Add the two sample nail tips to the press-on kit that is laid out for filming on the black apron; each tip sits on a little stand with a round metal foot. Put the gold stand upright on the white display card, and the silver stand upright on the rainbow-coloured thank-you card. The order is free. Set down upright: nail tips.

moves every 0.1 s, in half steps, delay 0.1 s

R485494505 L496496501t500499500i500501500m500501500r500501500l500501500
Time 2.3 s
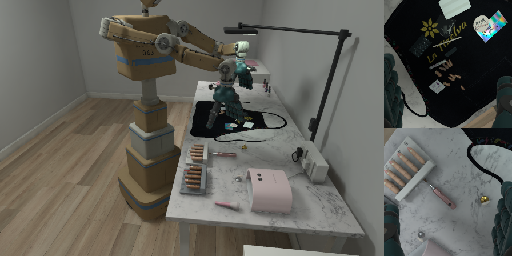C528 R542636526500600500577500564156t500404681i543593684m514593684r486593684l457593684e468549559 L579631640500600500423500436157t500597680i543407683m514407683r486407683l457407683e545580714

R479496492499502498500 L497496488498500499500t500494500i500506500m500506500r500506500l500506500
R470496467499508498500e479540477 L495496468495500497500t500488500i500512500m500512500r500512500l500512500
R456496442499512498500 L492496450493500496500t500488500i500512500m500512500r500512500l500512500
R443500427501514498500 L491496442493500496500t500490500i500511500m500511500r500511500l500511500
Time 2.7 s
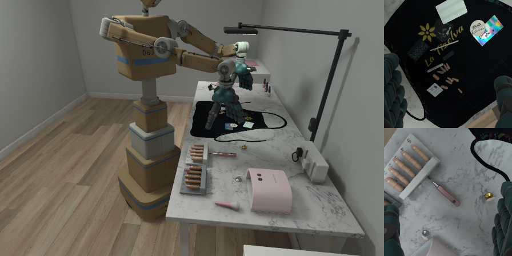C528 R539636518501600500580500560156t500404681i543593684m514593684r486593684l457593684e464556555 L579631634501600497423499436144t500587681i543417684m514417684r486417684l457417684e545585709

R435496421500516500500 L491498442493500496500t500490499i500511500m500511500r500511500l500511500
R427496421501516502500 L492498444493500496500t500490500i500511500m500511500r500511500l500511500
R420496421499516502500 L491498448493500496500t500490500i500511500m500511500r500511500l500511500
R414496419499518504500 L490498447493500496500t500490500i500511500m500511500r500511500l500511500
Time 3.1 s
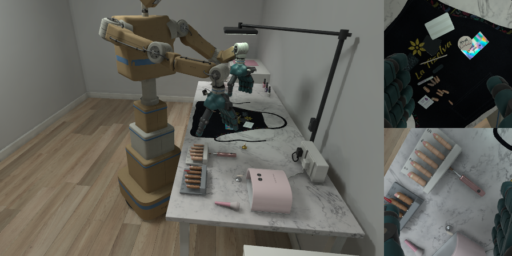C528 R529637501500600500586500551156t500404681i543593684m514593684r486593684l457593684e460557547 L578631622503600492423498437123t500578681i543428684m514428684r486428684l457428684e544592700

R411498424499518504500 L490500447493500496500t500490500i500511500m500511500r500511500l500511500
R416498435499514504500e466504464 L492500450493500496500t500490500i500511500m500511500r500511500l500511500
R416500441499514504500e465514467 L492500452493500496500t500490500i500511500m500511500r500511500l500511500
R412500441497516505500e471496465 L493498448490500495500t500490500i500511500m500511500r500511500l500511500
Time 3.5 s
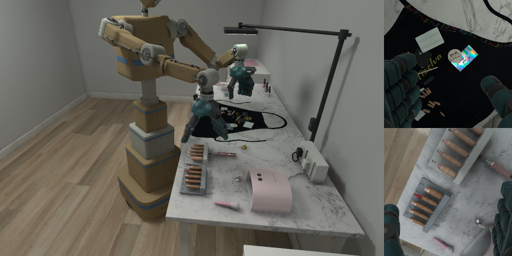C528 R513638484497600501591503541156t500404681i543593684m514593684r486593684l457593684e452558538 L577632611506599487423496437101t500568681i543441684m514441684r486441684l457441684e542599690

R404498437497516505500e469488465 L494498443490500495500t500490500i500511500m500511500r500511500l500511500
R399496440499516504500e458506464 L494498443493500496500t500490500i500512500m500512500r500512500l500512500
R396494445499516504500 L490500445493500496500t500490500i500512500m500512500r500512500l500512500
R395494448498516507500 L490500445490498495500t500489500i500512500m500512500r500512500l500512500
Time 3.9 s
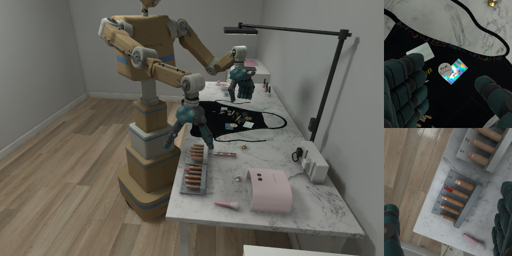C528 R495638468494600500595506529156t500404681i543593684m514593684r486593684l457593684e444561530 L576632599508598481422494437077t500558681i543455684m514455684r486455684l457455684e539604679

R397494449498516507500 L490500447490498495500t500489500i500512500m500512500r500512500l500512500
R395492448498518507500 L494498443493500496500t500489499i500506499m500506499r500506499l500506499
R394492450500516506500 L494496443493500496500t500488499i500505499m500505499r500505499l500505499
R393492456500516506500 L494496443490500495500t500488500i500503500m500503500r500503500l500503500
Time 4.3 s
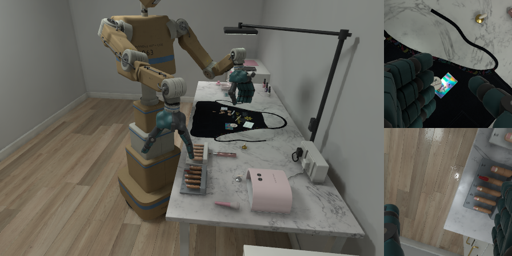C528 R475638455489599501598511517156t500404681i543593684m514593684r486593684l457593684e433563523 L575633586511596476423493437055t500547681i543466684m514466684r486466684l457466684e535608669

R392488465498516507500 L492498444490500495500t500499500i500501500m500501500r500501500l500501500
R389486470498516509500 L492498446493500496500t500492498i500505499m500505499r500505499l500505499
R390486472498516507500 L492496444493500496500t500497500i500501500m500501500r500501500l500501500
R400484477498514507500 L495498447490500495500t500495500
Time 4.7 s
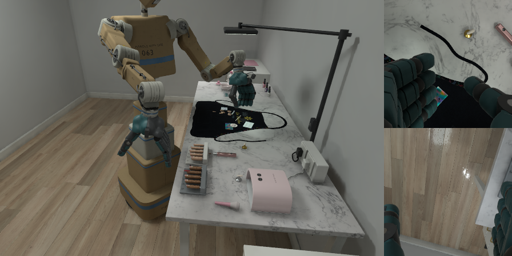C528 R453637444484599502599516505156t500404681i543593684m514593684r486593684l457593684e426558517 L574633574514594470422492438044t500539680i543470683m514470683r486470683l457470683e530610659

R408484485498512507500 L495500449490500495500t500499500
R425484493498510507500 L494500452493500496500t500491498i500503499m500503499r500503499l500503499
R441484499499508504500 L493498456493500496500t500498500i500499500m500499500r500499500l500499500
R467488508499504502500e493496496 L496498474t500496500i500501500m500501500r500501500l500501500
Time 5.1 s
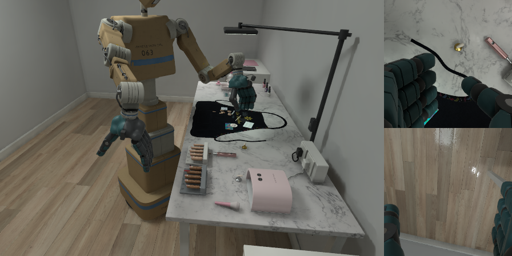C528 R436635438481598503598520497156t500404681i543593684m514593684r486593684l457593684e418556513 L573634562516592465422490438038t500534680i543471683m514471683r486471683l457471683e526611650

Lt500501501i500498501m500498501r500498501l500498501
R495494520
Li500499500m500499500r500499500l500499500
hold
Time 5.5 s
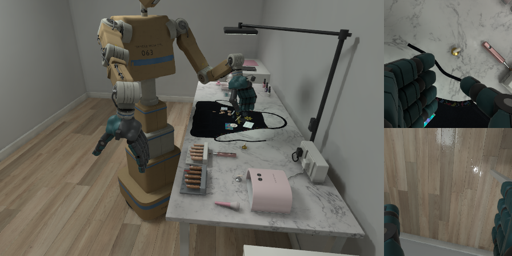C528 R434635437480598503598520495156t500404681i543593684m514593684r486593684l457593684e416556512 L573634560517592464422490438039t500534680i543469684m514469684r486469684l457469684e525612648

L499496502
hold
L499494502
L499494504
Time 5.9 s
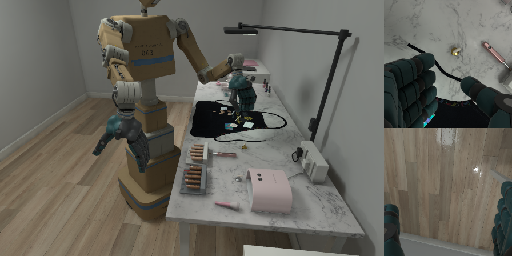C528 R434635437480598503598520495156t500404681i543593684m514593684r486593684l457593684e416557512 L573634560517591464422490438039t500534680i543469683m514469683r486469683l457469683e525612648

hold
hold
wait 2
L498496501498500501500
L495496497497500503500
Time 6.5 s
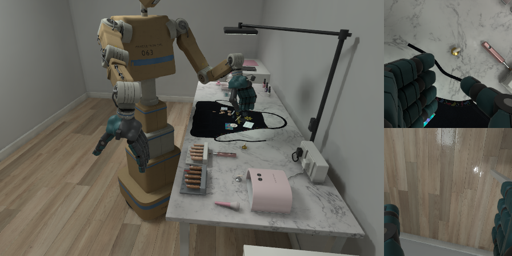C528 R434635437480598503598520495156t500404681i543593684m514593684r486593684l457593684e415558512 L573633560517591463422490438039t500534680i543469683m514469683r486469683l457469683e525612648

L491496492493500506500
L488496487492500507500
L483496484490498509500
L479494477487498512500
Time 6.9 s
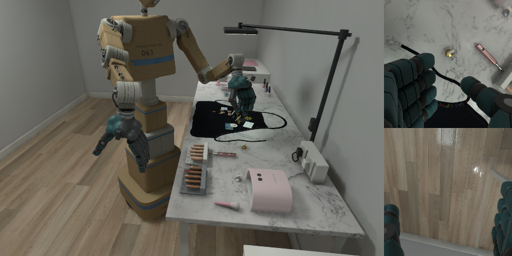C528 R434635437480598503598520495156t500404681i543593684m514593684r486593684l457593684e415558512 L570633556513590458423482439039t500534680i543469683m514469683r486469683l457469683e525612648

L475492472483500513500
L471490471482500516500
L468486468481498520500
L465482465478498523500
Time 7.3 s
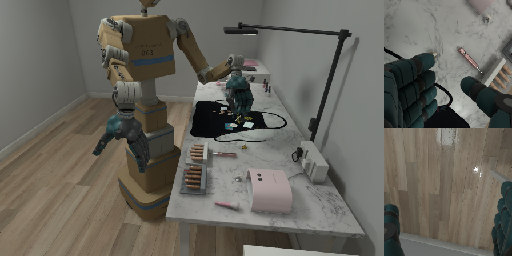C528 R434635437480598503598520495156t500404681i543593684m514593684r486593684l457593684e415558512 L564632549503585447427466441040t500534680i543469683m514469683r486469683l457469683e524612648

L461478461476498526500
L457474461476496530500
L455466459472496533500
L455460459471494538500
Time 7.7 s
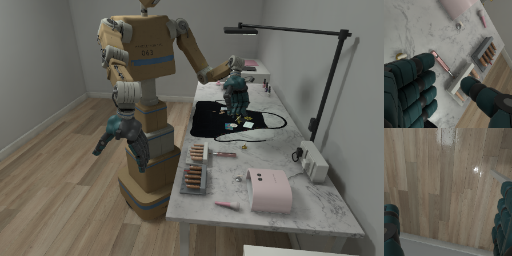C528 R434635437480598503598520495156t500404681i543593684m514593684r486593684l457593684e415558512 L556627541490575435436445446040t500534680i543469683m514469683r486469683l457469683e524612649

L455452461473494541500
L456444463471492544500
L458436464470492548500
L464430469470492555500
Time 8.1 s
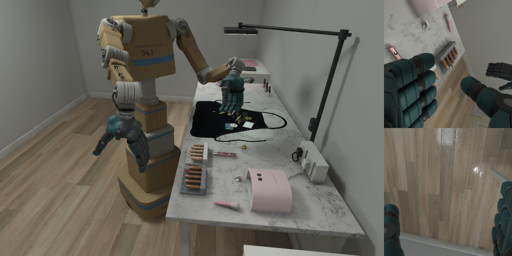C528 R434635437480598503598520495156t500404681i543593684m514593684r486593684l457593684e415558512 L545615530472551419465416459040t500534680i543469683m514469683r486469683l457469683e523613649

L471422473471490558500
L481416478472488562500
L491410482472490567500
L502410487473490571500
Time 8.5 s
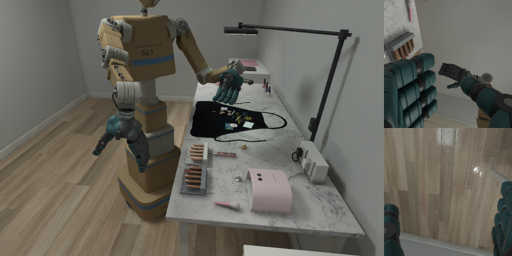C528 R434635437480598503598520495156t500404681i543593684m514593684r486593684l457593684e415558512 L540597524462518409510403477040t500534680i543469683m514469683r486469683l457469683e523613650

L515410494474490574500
L530410502475490578500
L543414506478490582500
L558424512479492585500
